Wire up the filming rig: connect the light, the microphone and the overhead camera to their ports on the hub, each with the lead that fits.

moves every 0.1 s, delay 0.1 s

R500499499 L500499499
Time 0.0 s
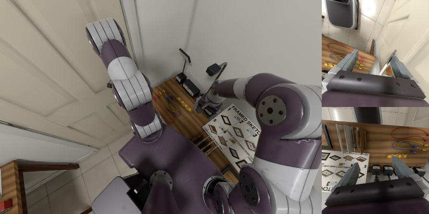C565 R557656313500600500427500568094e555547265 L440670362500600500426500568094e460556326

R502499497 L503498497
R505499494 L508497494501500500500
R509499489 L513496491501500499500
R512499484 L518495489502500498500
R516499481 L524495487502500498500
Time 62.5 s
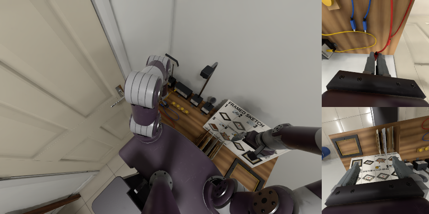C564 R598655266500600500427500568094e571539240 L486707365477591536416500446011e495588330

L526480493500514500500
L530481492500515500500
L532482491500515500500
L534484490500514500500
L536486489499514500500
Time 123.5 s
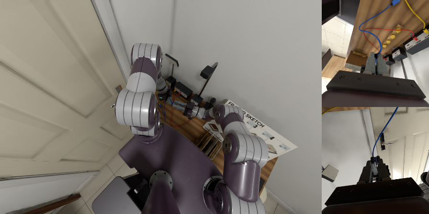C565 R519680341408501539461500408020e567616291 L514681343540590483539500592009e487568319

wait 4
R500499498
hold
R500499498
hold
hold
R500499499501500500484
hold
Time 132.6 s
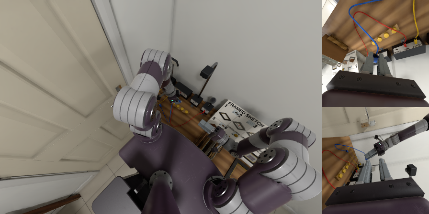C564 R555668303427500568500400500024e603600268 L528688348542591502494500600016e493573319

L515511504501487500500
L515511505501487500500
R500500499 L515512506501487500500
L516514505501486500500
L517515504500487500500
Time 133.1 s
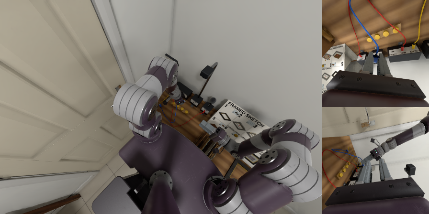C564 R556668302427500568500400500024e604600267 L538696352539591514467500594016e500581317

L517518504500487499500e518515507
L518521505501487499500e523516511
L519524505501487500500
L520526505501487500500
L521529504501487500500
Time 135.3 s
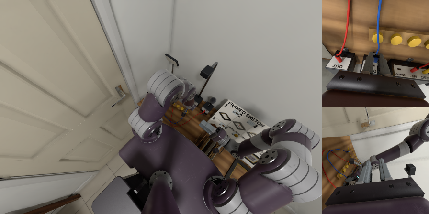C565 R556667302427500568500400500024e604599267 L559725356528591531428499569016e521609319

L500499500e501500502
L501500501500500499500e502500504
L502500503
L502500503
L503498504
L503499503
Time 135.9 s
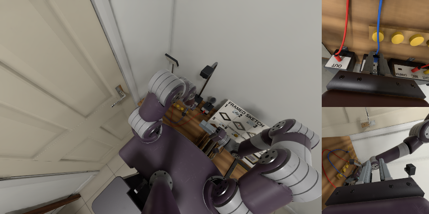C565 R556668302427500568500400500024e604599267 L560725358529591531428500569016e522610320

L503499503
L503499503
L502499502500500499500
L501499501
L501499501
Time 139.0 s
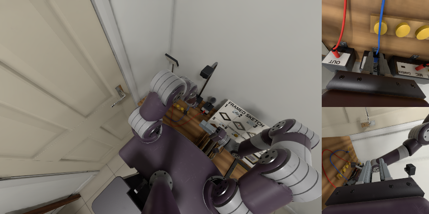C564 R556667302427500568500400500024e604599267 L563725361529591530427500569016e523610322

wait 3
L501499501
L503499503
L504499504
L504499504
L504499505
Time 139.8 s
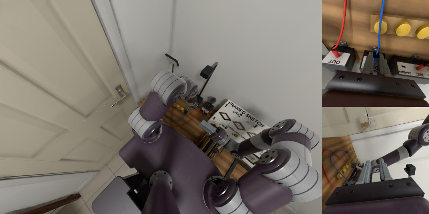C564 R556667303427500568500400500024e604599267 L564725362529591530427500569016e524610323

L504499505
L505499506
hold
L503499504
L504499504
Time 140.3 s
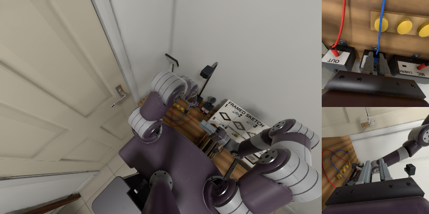C564 R556667303427500568500400500024e604599267 L565725363529591530428500569016e525611324

L505499505
hold
L505499506
L506499506
hold
hold
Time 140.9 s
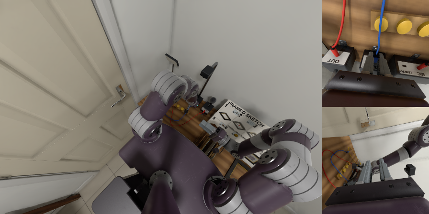C564 R556667303427500568500400500024e605599268 L565725363529591530428500569016e526610325

L503500503501500499500
L504499505
hold
L504500505502500498500
L503500504
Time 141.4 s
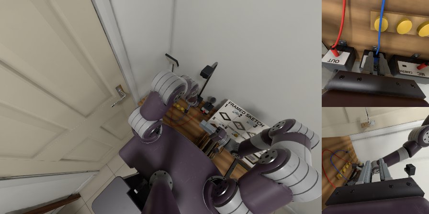C564 R556667303427500568500400500024e604599268 L565725363528591529428500569016e525610324

L503499504501500499500
L502499503
L501499502
hold
L500499501
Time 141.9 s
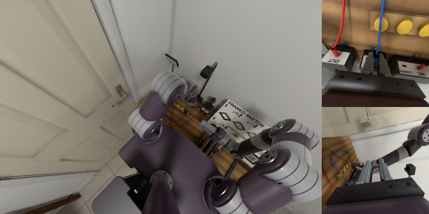C564 R556667302427500568500400500024e604599267 L565725362530591530428500569016e524611323

hold
L500499500
hold
hold
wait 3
L499499500
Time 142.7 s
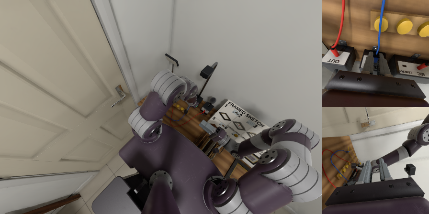C564 R556667302427500568500400500024e604599267 L564725362530590530428500569016e523611322

hold
hold
L498499499
hold
L498499498
hold
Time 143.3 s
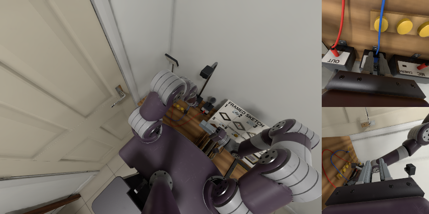C565 R555668302427500568500400500024e604599267 L564725362530590531428500569016e523611322

L497499497
hold
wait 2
L497499496
hold
hold
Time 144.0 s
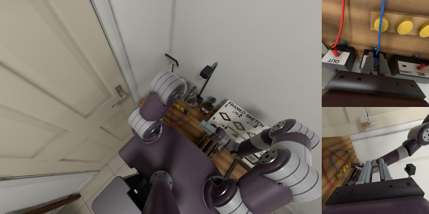C565 R555668302427500568500400500024e603599266 L564725362530590531428500569016e523611321

hold
hold
hold
L499499499500500500500
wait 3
L499499500
hold
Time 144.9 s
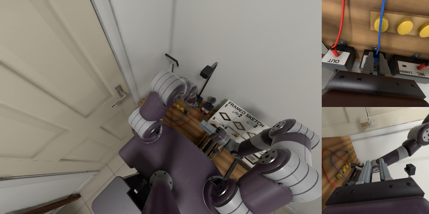C565 R555668302427500568500400500024e604599267 L564725362530590531428500569016e523611322

hold
hold
L500499500500500500516
hold
L499500499
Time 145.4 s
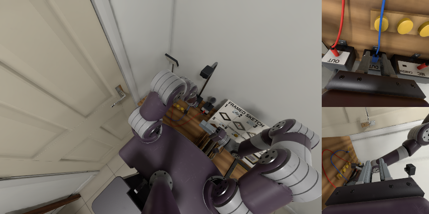C565 R556668302427500568500400500024e604599267 L565725362530590531428500569032e523611322

hold
hold
hold
L499497499
L497493497
L495489495
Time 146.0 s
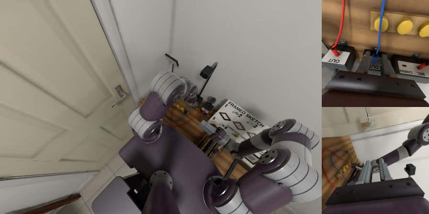C565 R555668302427500568500400500024e604599267 L564724362530590531428500569032e523611322

L495485495
L496483496
L497485497
L498489498
L498495499
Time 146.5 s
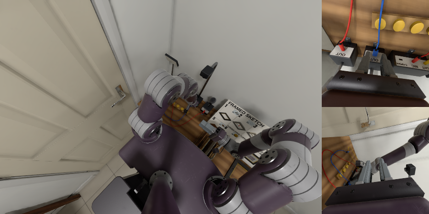C564 R556667302427500568500400500024e604599267 L563717360530590531428500569032e521603320

hold
hold
hold
L496498499500498500500
L493497499500495500500
L489496500500493500500
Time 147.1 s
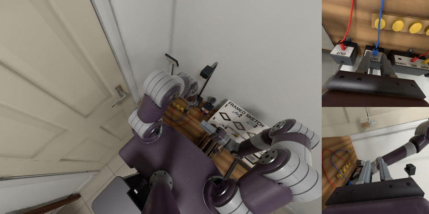C565 R555668302427500568500400500024e604599267 L562716360530590531427500568032e521602320

L484496500500490501503
L480496500500487501500
L477496500500486500495
L476497500500485500500
L475498500500484501500
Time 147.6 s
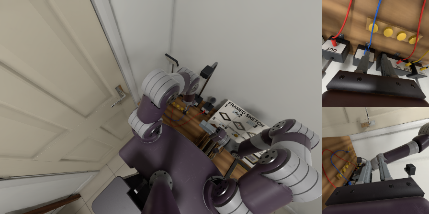C565 R555668302427500568500400500024e604599267 L553714360523590536415500552030e521597322

L476498500500484501500
L477497500500484500500
L476498500500485500500
L476499500500485501503
L476500501500484501500
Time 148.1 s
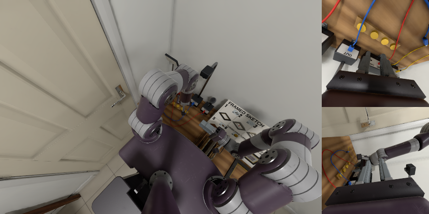C565 R556668302427500568500400500024e604599267 L540713361511591541403501524030e520594323

L477500501500484501497
L476500501500485500500
L476501502500485500495
L476503501500484501500
L476504500500484501500
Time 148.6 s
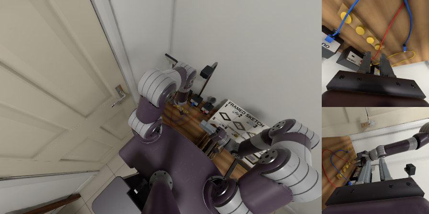C565 R556668302427500568500400500024e604599267 L527713362498591542400500494028e518593326

L477505500500485500500
L476506501501485500500
L476506501501485501503
L477507501500485501500
L477508501500485500497
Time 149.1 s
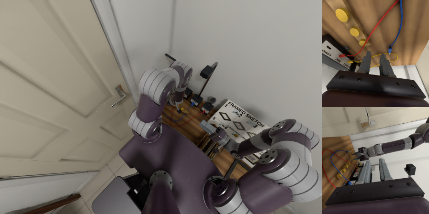C565 R556667302427500568500400500024e604599267 L514717363485591539406500465029e516596330

L478508501500485500500
L481507501500487500500
L483506500501489500500
L487504500501492501500
L492503500500494501500
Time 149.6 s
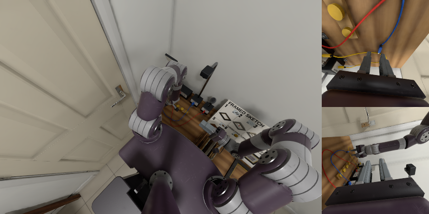C565 R556668302427500568500400500024e604599267 L502722363475591534420500440026e512601335

L496501499
hold
L499499499
hold
hold
L499500499
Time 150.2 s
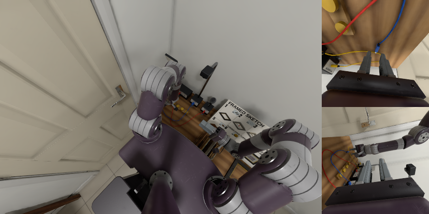C565 R556667302427500568500400500024e604599267 L500723364473591532422499437026e511601336

L499502499500501499503
L499504500
L498505499501501500495
L497508499501502500500
L497510499500503500500
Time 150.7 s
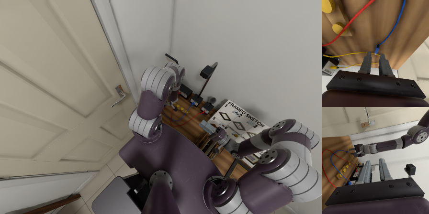C565 R556667302427500568500400500024e604599267 L500725364474591533421500439023e511603336

L498510499500503500500
L499511499501502499500
L499510499501501499500
L499508498
L500505499
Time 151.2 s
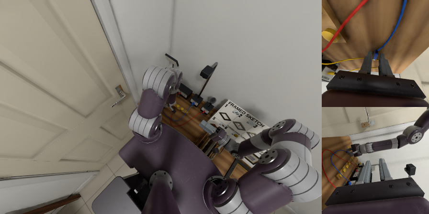C565 R556667302427500568500400500024e604599267 L499731364476591535419500442023e509610336

L501503499
hold
hold
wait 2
L499501500
L499502500500500500495
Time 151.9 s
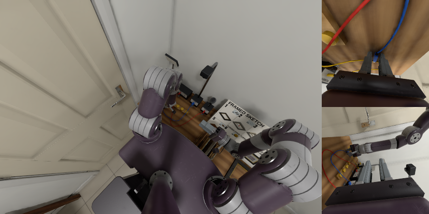C565 R556667302427500568500400500024e604599267 L499733364476591535419501442023e510611336

hold
hold
L500499499500500500482
hold
hold
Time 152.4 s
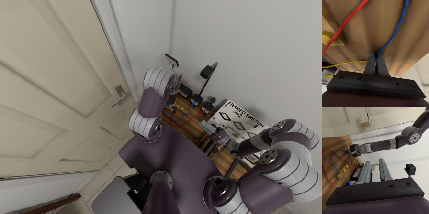C565 R556668302427500568500400500024e604599267 L499733364476591534419500442009e510612336

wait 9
L501492498500502500500
L502484497500505500500
L503476496500507500500
L504470496500508500500
L505466496500511501500
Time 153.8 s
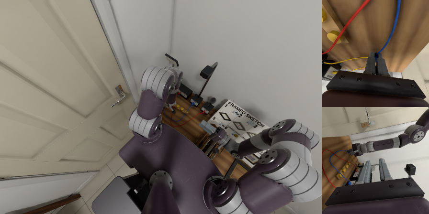C565 R556668302427500568500400500024e604599267 L500725363479591537414501449009e509602333

L505465496500513501500
L505470497500514501500e491472486
L505476498499516500500
L504479498499516500500
L503481499500516500500
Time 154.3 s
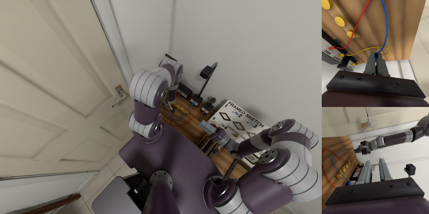C564 R556668302427500568500400500024e604600267 L504711362488591540404500471009e505590328

L503482499500516500500
L503482498500516500500
R498499502502500499500 L502484496500516500500
R495500505503499497500 L502485497500515500500
R493501507505499496500 L503486498500515500500
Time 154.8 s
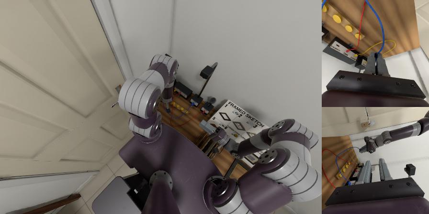C564 R555668303426500568499400498024e603600269 L506700360502591542400500505009e497579321

R492502509507498495500 L503486498500516500500
R489503512508498493500 L502488498500516500500
R487503514510498492500 L502489497500516500500
R487503514511497491500 L502490497500516500500
R488503514510497491500 L503491497500516500500
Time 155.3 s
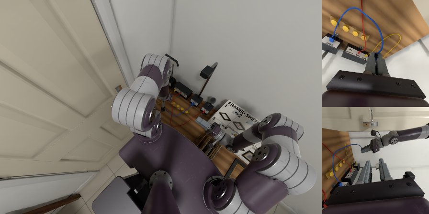C564 R550669309424499565489402485024e597602274 L507694360513591540405500532009e493575316

R488503514510498492500 L504492497500516500500
R488503513511498492500 L504493496500516500500
R489503512510497491500 L504495496500516500500
R490504511510497491500 L503496496499516499500
R490504511511498492500 L503495495500516499500
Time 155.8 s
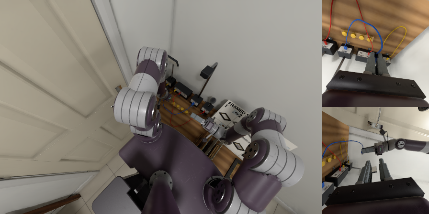C565 R544672317420499560474410464024e590604280 L509690358525591534420499560009e490571319

R491503511511498492500 L503496495500516500500
R491503510511497492500 L503497495500516500500
R491504509511497493500 L503497494500516500500
R492504509511498494500 L504496494500516500500
R492504509512498494500 L504496494500516500500
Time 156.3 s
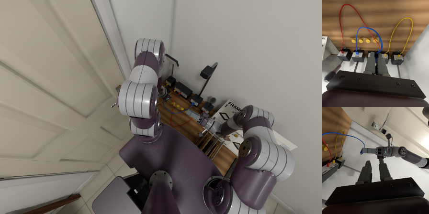C565 R539674324417499555464425445024e584607284 L511688356534591525442500582009e489568326

R493504509512498493500 L503497493500516500500
R493505509511498493500 L503497493500516500500
R493504509512498493500 L503497493500516500500
R492504508512497494500 L502497492500516500500
R493504507511497494500 L503497492500516500500
